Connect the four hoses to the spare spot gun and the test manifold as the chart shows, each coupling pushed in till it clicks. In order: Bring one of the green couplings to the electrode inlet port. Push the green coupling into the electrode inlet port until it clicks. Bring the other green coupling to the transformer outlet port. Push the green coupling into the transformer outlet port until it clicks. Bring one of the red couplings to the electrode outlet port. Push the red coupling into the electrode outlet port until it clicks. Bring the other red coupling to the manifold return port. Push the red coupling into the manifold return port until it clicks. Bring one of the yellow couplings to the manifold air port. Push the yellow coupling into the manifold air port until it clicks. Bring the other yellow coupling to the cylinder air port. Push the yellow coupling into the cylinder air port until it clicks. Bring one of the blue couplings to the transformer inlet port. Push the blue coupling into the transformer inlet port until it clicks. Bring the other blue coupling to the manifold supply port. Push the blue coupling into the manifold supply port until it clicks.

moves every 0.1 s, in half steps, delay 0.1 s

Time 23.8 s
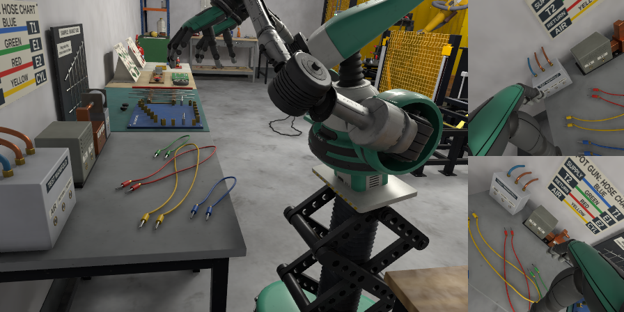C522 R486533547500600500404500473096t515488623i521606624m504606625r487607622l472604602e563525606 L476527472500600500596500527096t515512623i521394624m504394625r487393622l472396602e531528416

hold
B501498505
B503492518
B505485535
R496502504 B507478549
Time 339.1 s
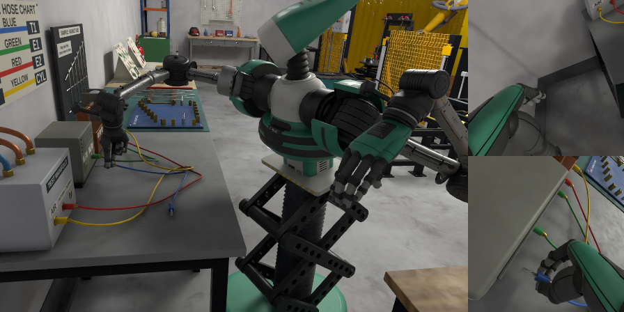C522 R402615506497596472486528595010t515532625i523557626m506558625r490543556l478542551e448547568 L560570393500600500585500552096t515512623i521394624m504394625r487393622l472396602e640577426

R483500499500504503500
R483500496
R485500498500502503500
hold
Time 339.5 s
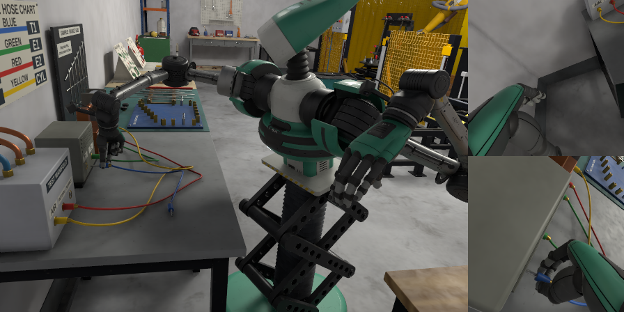C522 R399615505495596472488527595010t515532625i523557626m506558625r490543556l478542551e448547566 L560570393500600500585500552096t515512623i521394624m504394625r487393622l472396602e640577426

R497498500
hold
hold
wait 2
R499500499500502500500e500492497
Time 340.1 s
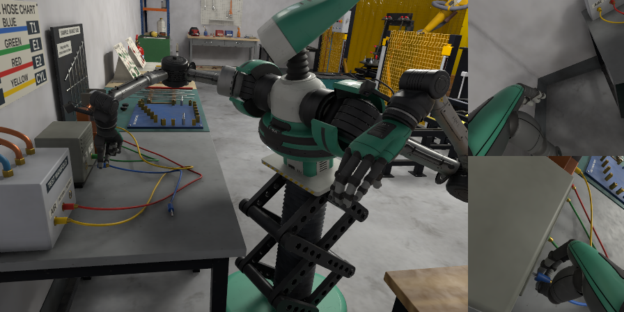C522 R398615505494596472488527595010t515532625i523557626m506558625r490543556l478542551e447548565 L560570393500600500585500552096t515512623i521394624m504394625r487393622l472396602e640577426

hold
R497498497
R496498498
R496500498
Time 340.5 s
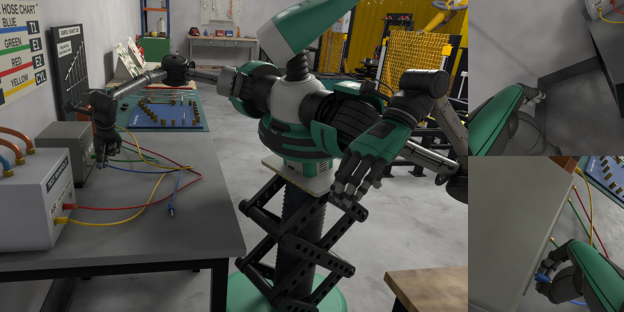C522 R397615505493596472489528595010t515532625i523557626m506558625r490543556l478542551e447547565 L560570393500600500585500552096t515512623i521394624m504394625r487393622l472396602e640578426

R494500500
R493500498
R493500498
R494498500499500501500
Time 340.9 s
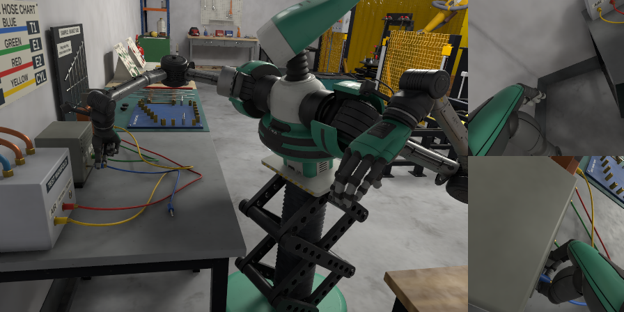C522 R396615504493596472489527596010t516533625i523557626m506558625r490543556l478542551e447547563 L560570393500600500585500552096t515512623i521394624m504394625r487393622l472396602e640578426

R494498500
R494498500
R494500500
R493500498
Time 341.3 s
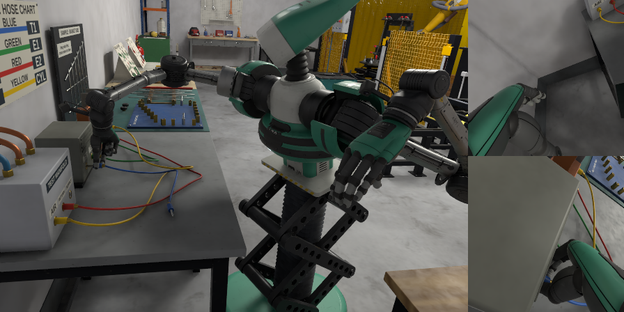C522 R394615504493596471489528595010t516533625i523557626m506557625r490543556l478542551e447547563 L560570393500600500585500552096t515512623i521394624m504394625r487393622l472396602e640578426

R493500498
R493498498
hold
R500500500
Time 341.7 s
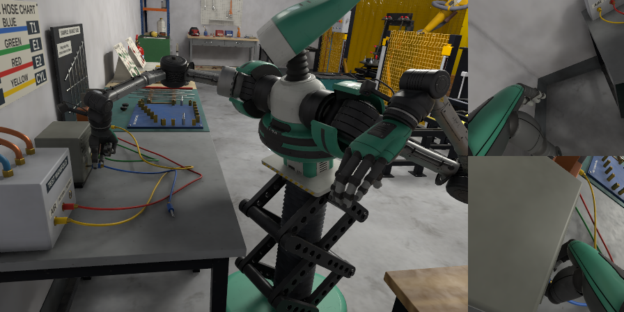C522 R393615504493596471489528595010t515533625i523557626m506558625r490543556l478542551e447547562 L560570393500600500585500552096t515512623i521394624m504394625r487393622l472396602e640578426

hold
hold
Rt504532486
hold
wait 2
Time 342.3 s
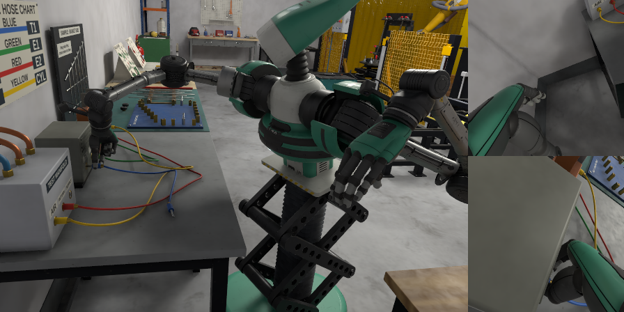C522 R394615504493595471489528595010t516533625i523557626m506558625r490543556l478542551e447547562 L560570393500600500585500552096t515512623i521394624m504394625r487393622l472396602e640578426

R497500500
R494500500
R493500498
R493498498
R490498498
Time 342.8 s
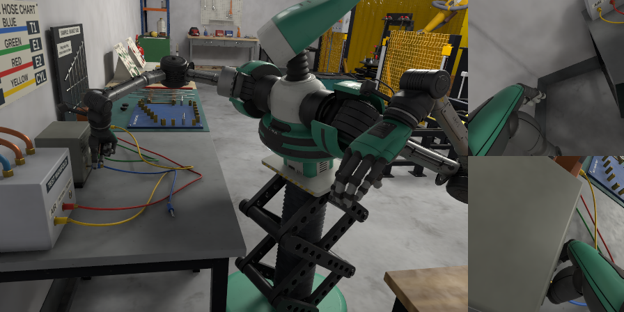C522 R393615504493596471489528595010t515533625i523557626m506558625r490543556l478542551e447547562 L560570393500600500585500552096t515512623i521394624m504394625r487393622l472396602e640578426

R490500498
R492500497
R493500498
R493500498
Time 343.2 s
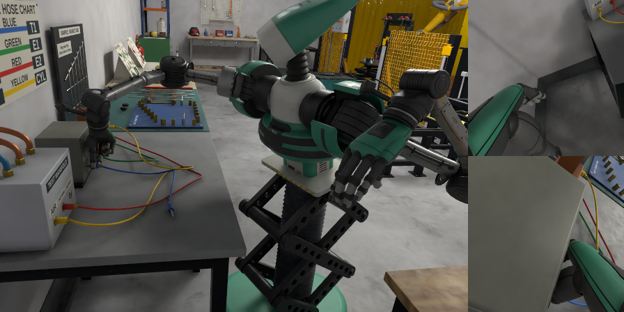C522 R392615504493596471489528595010t515533625i523557626m506558625r490543556l478542551e447547561 L560570393500600500585500552096t515512623i521394624m504394625r487393622l472396602e640578426

hold
hold
R499500499500500500500
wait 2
R497500500
hold
R500500500
hold
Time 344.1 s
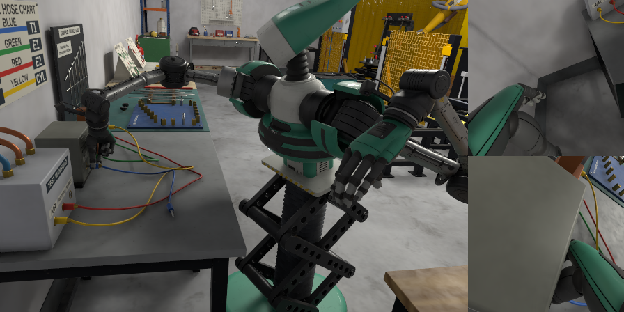C522 R392615504493596471489528595010t515533625i523557626m506558625r490543556l478542551e446548561 L560570393500600500585500552096t515512623i521394624m504394625r487393622l472396602e640578426

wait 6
Rt504523491i498488495m499490495
Rt501507498i500496499m500497499
Rt500499500i500501500m500501500
Rt500499500i500501500m500501500
Rt500499500i499502500m500502500
Rt500498500i499502500m500502500
Rt500496500i500507500m500506500r500499502l500499501
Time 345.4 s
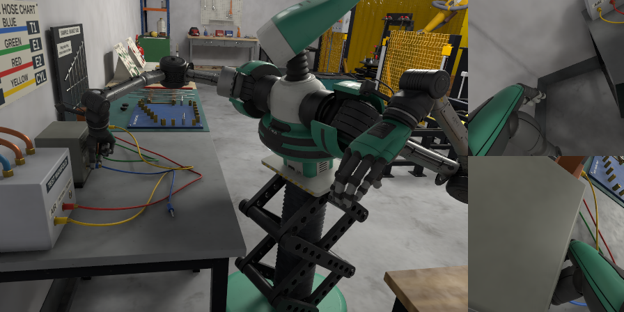C522 R392615504493596471489528595015t515530625i524559626m506560625r490543556l478542551e447548561 L560570393500600500585500552096t515512623i521394624m504394625r487393622l472396602e640578426

Rt500497500i500506500m500504500r500498504l500498504
Rt500500499i501503500r501497505l501497504
Rr500499506l501499505
Rr500500504
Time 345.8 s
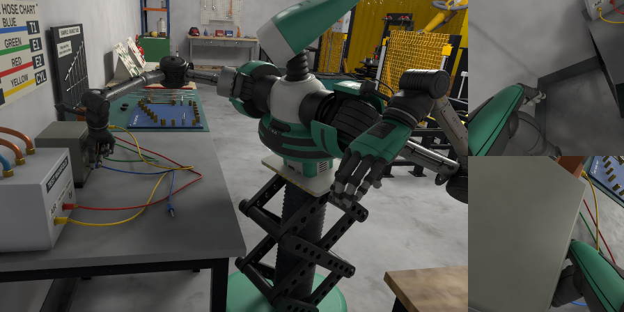C522 R392615504493596471489528595023t515527625i523565626m506565625r490541559l478540554e446548561 L560570393500600500585500552096t515512623i521394624m504394625r487393622l472396602e640578426

Rt500501500i500500499r500501503l500500503
Rr500500502
Rr500500502l500500502
hold
R501498501t500499500m500501500r500499501
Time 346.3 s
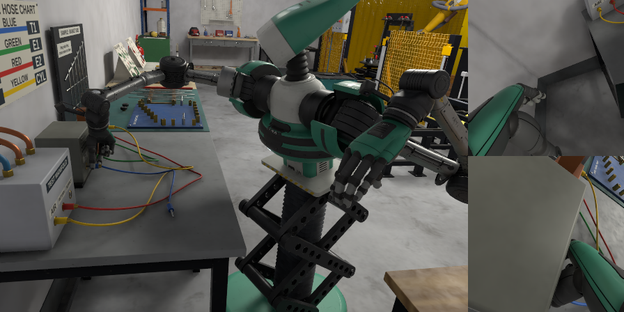C522 R392615504493596471489528595021t515529624i524565625m506565625r490541565l478539559e447548561 L560570393500600500585500552096t515512623i521394624m504394625r487393622l472396602e640578426

R504490504
R505482506i500501500
R511476509498500507500
R516472509498502513500
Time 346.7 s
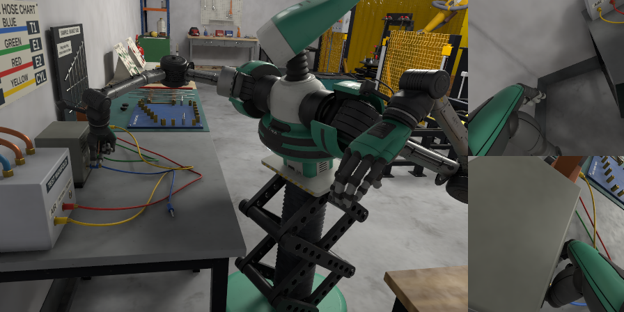C522 R392613505493595471489528595022t515528624i524565625m506565625r490540566l478539559e447547562 L560570393500600500585500552096t515512623i521394624m504394625r487393622l472396602e640578426

R518474508496504520500
R515476505493504525500
R514480504493504525500
R511482504494504524500
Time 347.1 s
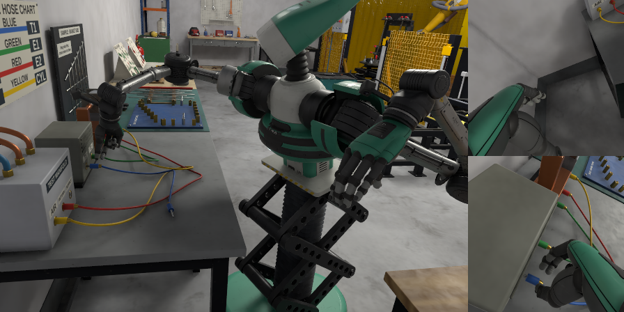C522 R395607506477592468486530594023t515528624i524566625m506565625r490540566l478539559e449545570 L560570393500600500585500552096t515512623i521394624m504394625r487393622l472396602e640578426

R508488503495502518500
R504492502495502512500
R503496500
hold
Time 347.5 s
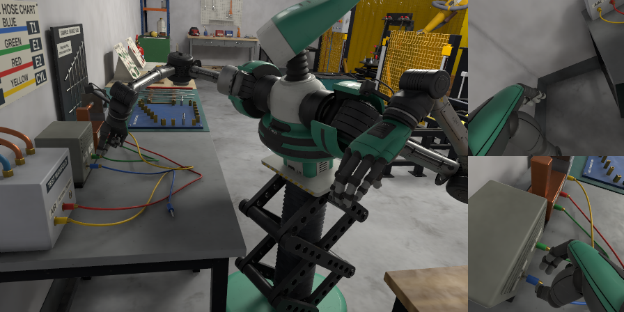C522 R396605507465587465484532594023t515528624i524566625m506565625r490540566l478539559e451545576 L560570393500600500585500552096t515512623i521394624m504394625r487393622l472396602e640578426

hold
R500500500
hold
hold
R499502501501500501500
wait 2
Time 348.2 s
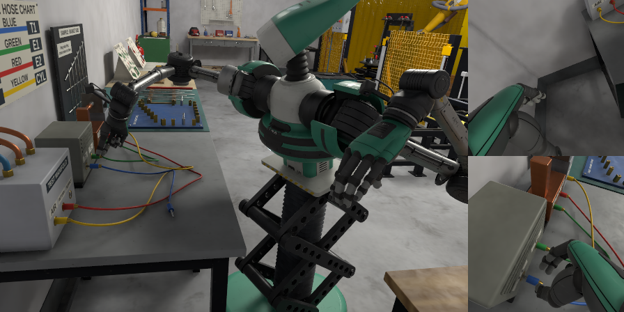C522 R396605507464587465484531594023t515528624i524566625m506565625r490540566l478539559e451545576 L560570393500600500585500552096t515512623i521394624m504394625r487393622l472396602e640578426

hold
Rt500498500i500503501m500499499
Rt500489502i499513503m499490492
Rt500475502i496527502m499479474
Rt500467499i496532498m500480459
Rt500472497i493525496m501491463
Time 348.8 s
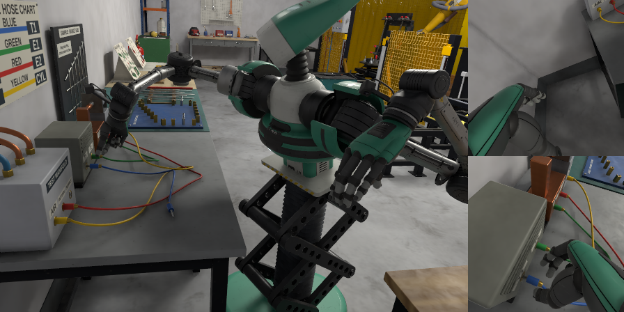C522 R396605507464587465484531594036t515516626i523581628m505553614r490540566l478539559e451545576 L560570393500600500585500552096t515512623i521394624m504394625r487393622l472396602e640578426

Rm501499481
Rm500499494
Rm500500496
hold
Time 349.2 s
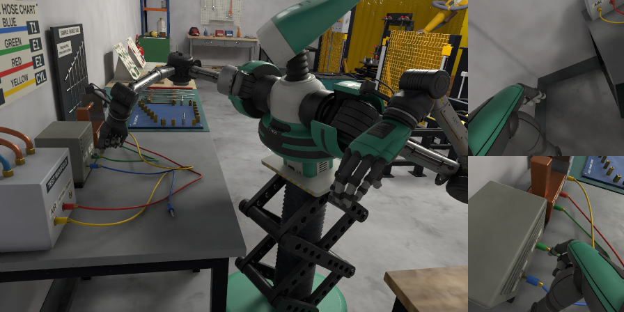C522 R396605507464587465484531594070t515489623i516605624m506543578r490540566l478539559e451545576 L560570393500600500585500552096t515512623i521394624m504394625r487393622l472396602e640578426

Rt500506502i499492502
Rt500512502i499486502
Rt500515501i499484501
Ri500489500
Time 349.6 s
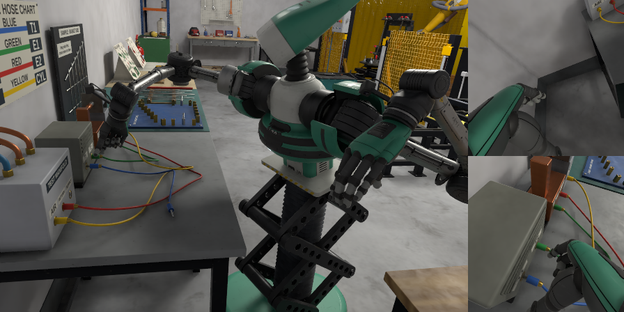C522 R396605507464587465484531594061t515494625i515597626m506543575r490540566l478539559e451545576 L560570393500600500585500552096t515512623i521394624m504394625r487393622l472396602e640578426

Rt500508499i500490500
Rt500510500i500489500
Rt500512500i500489500
Rt500511500i500488500
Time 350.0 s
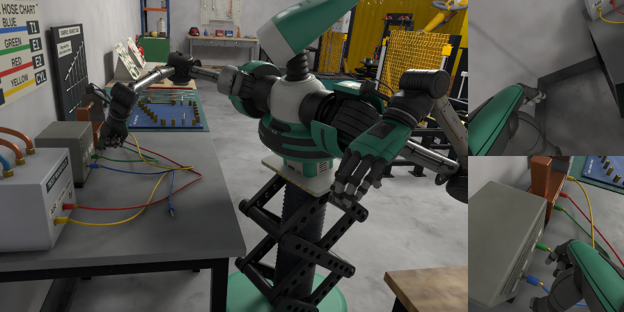C522 R396605507464587465484531594039t515508624i515581626m506543575r490540566l478539559e451545576 L560570393500600500585500552096t515512623i521394624m504394625r487393622l472396602e640578426

Rt500509500i500487500
Rt500509500i500494500
Rt500510500i500494500
Rt501501499i501495499
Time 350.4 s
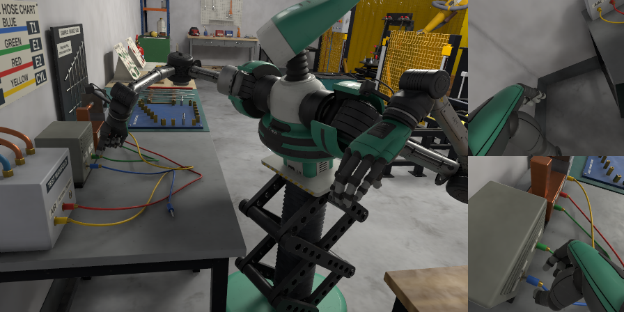C522 R396605507464587465484531594019t515521625i515568626m506543574r490540566l478539559e451545576 L560570393500600500585500552096t515512623i521394624m504394625r487393622l472396602e640578426

Rt501510497i502485496m500500498r500500498l501500499
Rt500504500i500499500m500501500r500500501l501500500
Rt500507499i500495499m500500499r500501500
Rt500496501i499506501m500500501r500500501
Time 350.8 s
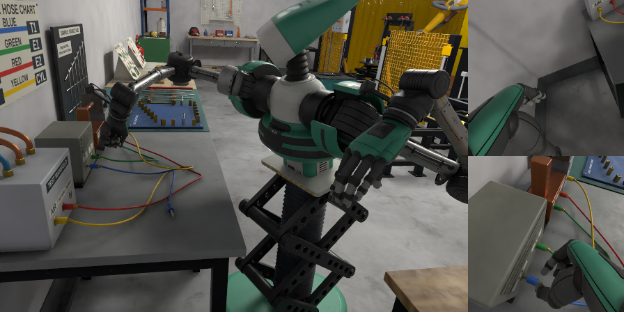C522 R396605507464587465484531594005t515530623i516558624m506543573r490540565l479540559e451545576 L560570393500600500585500552096t515512623i521394624m504394625r487393622l472396602e640578426

Rt500499501i499504501
Ri499505501
hold
hold
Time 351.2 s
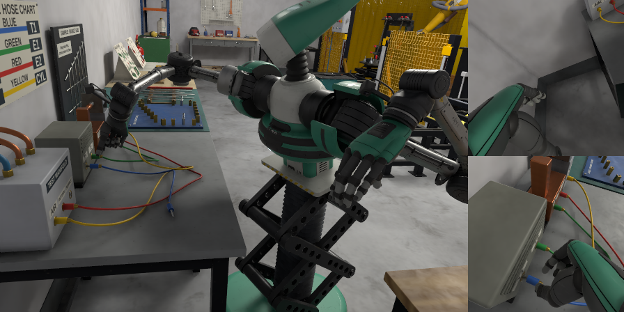C522 R396605507464587465484531594009t515529625i515563625m506543574r490540566l479539559e451545576 L560570393500600500585500552096t515512623i521394624m504394625r487393622l472396602e640578426

R501504499
R501510499
R501516499
R502518496e498500494
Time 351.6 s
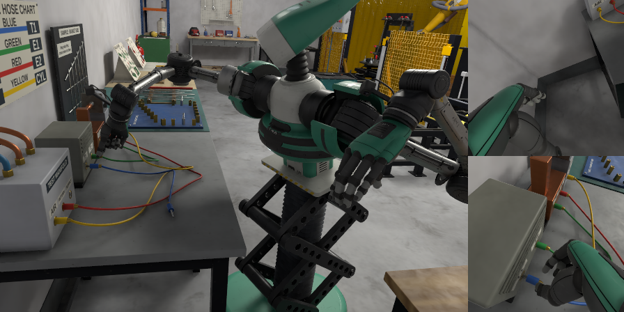C522 R396606507464587465484531594009t515530625i515563625m506543574r490540566l479539559e450546575 L560570393500600500585500552096t515512623i521394624m504394625r487393622l472396602e640578426

R502520496
R502520496
R502520496
R502520496499500499500
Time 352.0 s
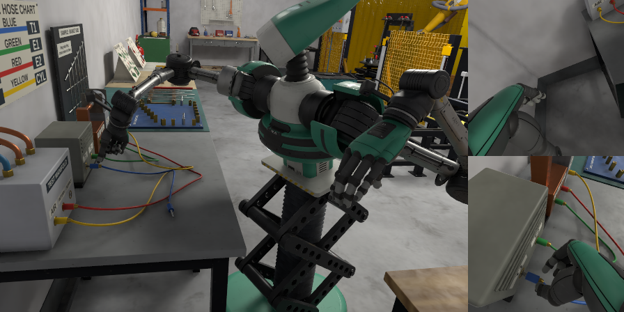C522 R397610506464587466484531594009t515530625i515563625m506543574r490540566l479539559e450546574 L560570393500600500585500552096t515512623i521394624m504394625r487393622l472396602e640578425

R503520497
R503518497
R501512499
R500508500
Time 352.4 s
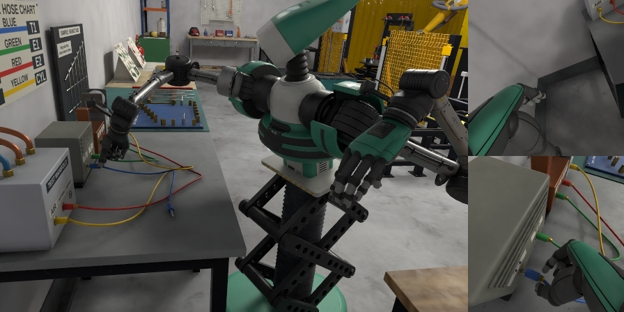C522 R397615505465587465485531594009t515530625i515563625m506543574r490540566l479539559e449548573 L560570393500600500585500552096t515512623i521394624m504394625r487393622l472396602e640578425

R500504500
hold
Rt499504500i500498500
Rt500506500i501496500
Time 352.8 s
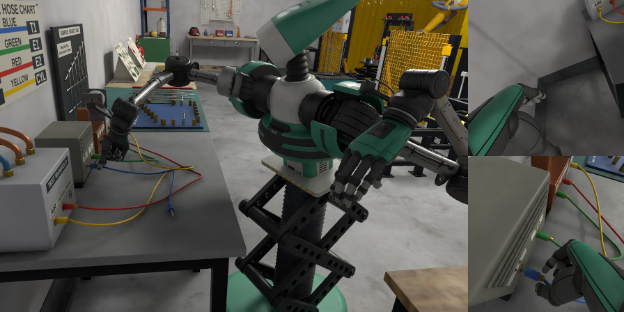C522 R397616505465587465485532594009t515530625i515563625m506543574r490540566l479539559e449548573 L560570393500600500585500552096t515512623i521394624m504394625r487393622l472396602e640578425

Rt500506500
Ri500496500
Rt500500499i500496500
Ri500496500
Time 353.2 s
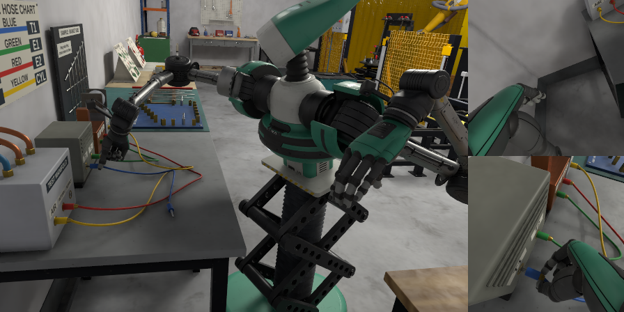C522 R397616505465587465485532594002t515534625i516559625m506543574r490540566l479539559e449548573 L560570393500600500585500552096t515512623i521394624m504394625r487393622l472396602e640578425

Ri501495500
Rt500505499i500498499
Rt501510498i501494498m500500497r500501498l500500498
Rt501510498r500500497
Ri501493498m500500497r500500497l500500497
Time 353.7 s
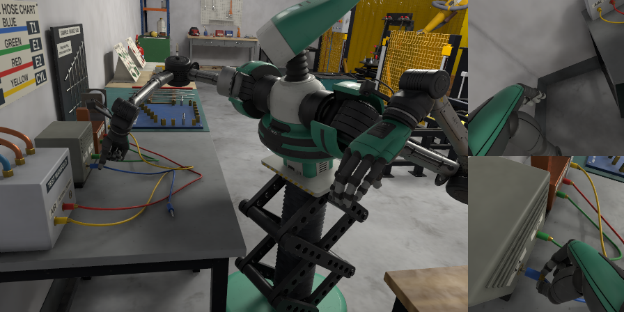C522 R397616505465587465485532594001t515534624i516556625m506543574r490540566l479539559e449548573 L560570393500600500585500552096t515512623i521394624m504394625r487393622l472396602e640578425

Rm500500497r500500497
Rt501509498m500500497r500500497l500500498
Rm500500497r500500497l500501498
hold
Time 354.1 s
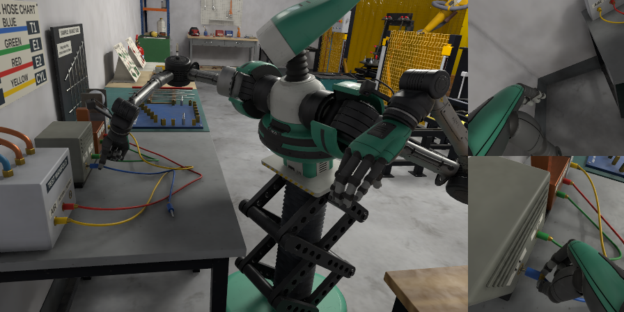C522 R397616505465587465485532594000t515535624i516556626m506544569r490540562l479540556e449548573 L560570393500600500585500552096t515512623i521394624m504394625r487393622l472396602e640578425

Ri501492497m500500497r500501497l500501498
hold
R497500500t501511497i501490497m500500497l500501498
R492500499t501513496i502488496r500501498l500501498
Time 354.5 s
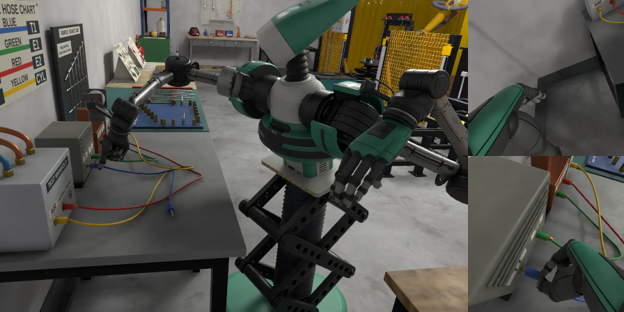C522 R397616505465587465485532594000t515535625i516556625m506544567r490541559l479541553e449548573 L560570393500600500585500552096t515512623i521394624m504394625r487393622l472396602e640578425

R485500498t502515495i502486495m500501498
R482500497t503518494i503483493m500501498r499501499
R482500497t505520493i504481492r499501499
R482498497t505523491i504478490
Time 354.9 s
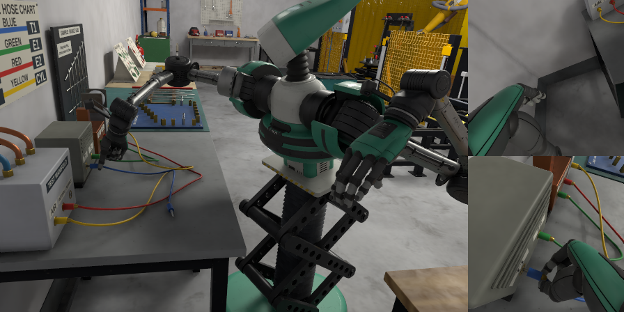C522 R396616505466587465485531594000t512536624i516556626m506545564r490542556l478542551e449548572 L560570393500600500585500552096t515512623i521394624m504394625r487393622l472396602e640578425

Rt506525490i502475488
R483498496t507528488i497473486r500501500
R487498498i503472486
R487496498
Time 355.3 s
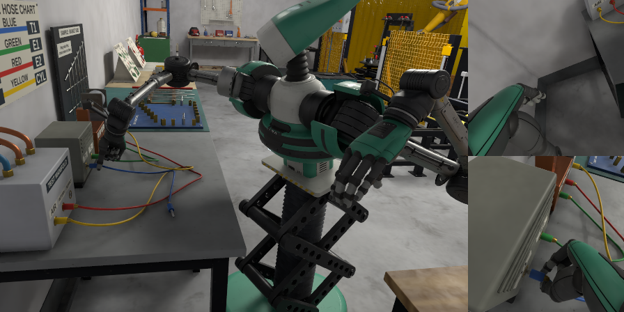C522 R394616504466587465485531594000t509537624i517555625m506545563r490543556l478542551e449549571 L560570393500600500585500552096t515512623i521394624m504394625r487393622l472396602e640578425

R486494499
R486494499
R483494499
R483494499
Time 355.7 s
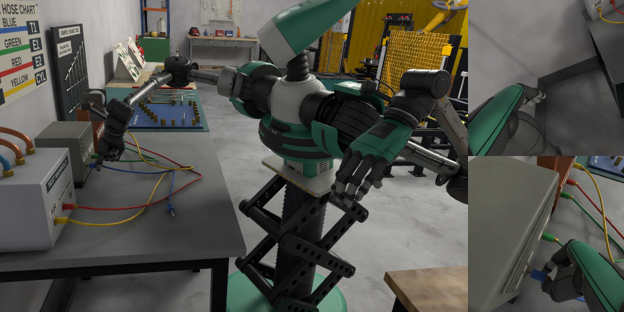C522 R394617504466587466485531594000t507538623i516555625m506545563r490543556l478542551e448549571 L560570393500600500585500552096t515512623i521394624m504394625r487393622l472396602e640578425

R483492499
R482492497
hold
R480492499
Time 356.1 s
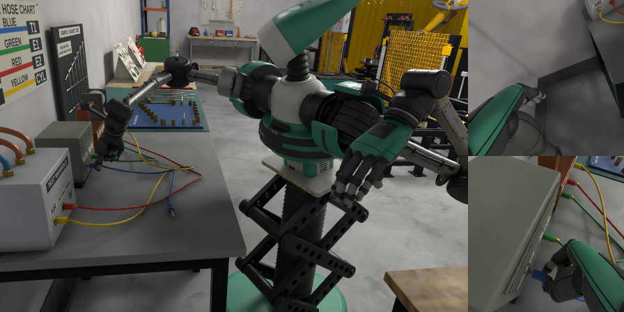C522 R393617504466588466485531594000t506539622i516555625m506545563r490543556l478542551e448549570 L560570393500600500585500552096t515512623i521394624m504394625r487393622l472396602e640578425

hold
hold
R480492499
hold
hold
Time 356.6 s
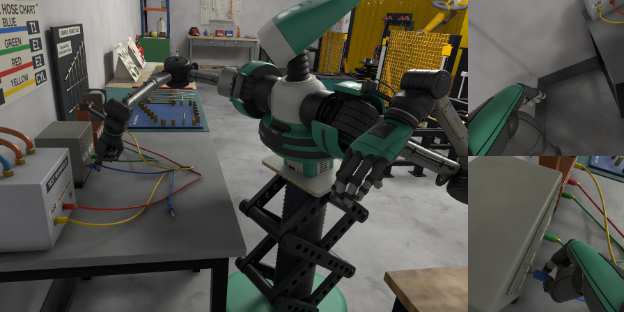C522 R393617504466588466485531594000t504540622i516555625m506545563r490543556l478542551e448549570 L560570393500600500585500552096t515512623i521394624m504394625r487393622l472396602e640578425

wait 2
R480492499
R477492499
hold
R480492499
hold
R479492500
hold
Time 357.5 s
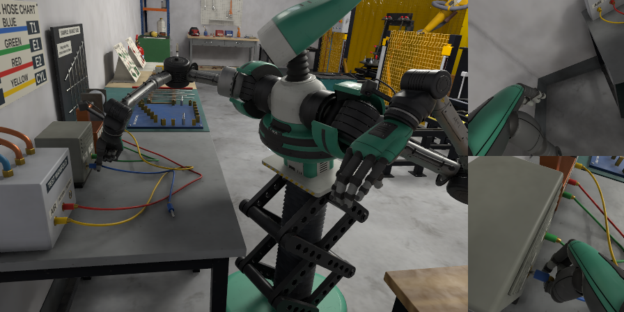C522 R393617504466588466485531594000t503540622i516555625m506545563r490543556l478542551e448549570 L560570393500600500585500552096t515512623i521394624m504394625r487393622l472396602e640578425

R477492499
hold
hold
hold
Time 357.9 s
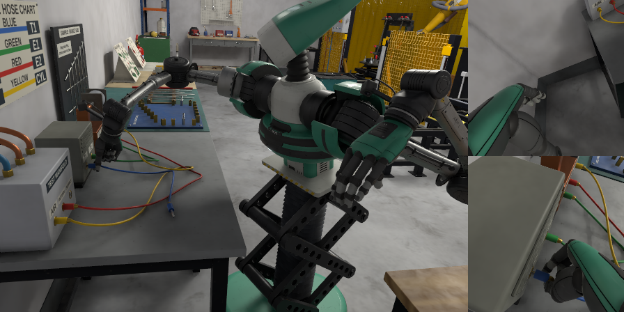C522 R392617504466588466485531594000t503540622i516555625m506545563r490543556l478542551e448549569 L560570393500600500585500552096t515512623i521394624m504394625r487393622l472396602e640578425

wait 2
R480492499
hold
R480492499
hold
R480492499
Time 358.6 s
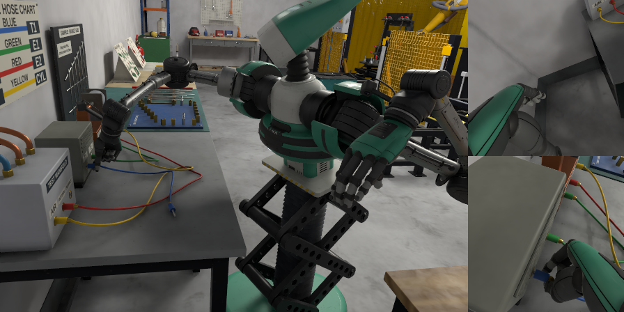C522 R392617504466588466485531594000t503540622i516555625m506545563r490543556l478542551e448549569 L560570393500600500585500552096t515512623i521394624m504394625r487393622l472396602e640578425

hold
R480492499
hold
hold
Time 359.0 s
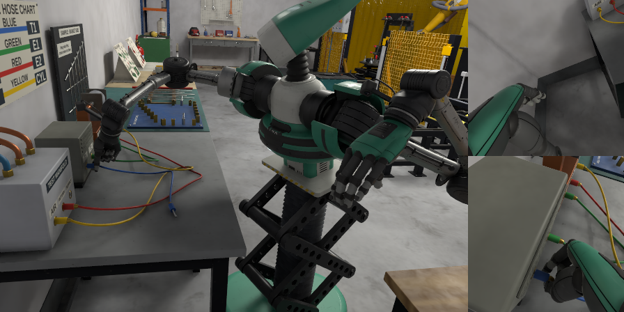C522 R391617503466588466485531594000t503540622i516555625m506545563r490543556l478542551e448549569 L560570393500600500585500552096t515512623i521394624m504394625r487393622l472396602e640578425

hold
R494498500499500501500
R491494502500500503500
R489492502
hold
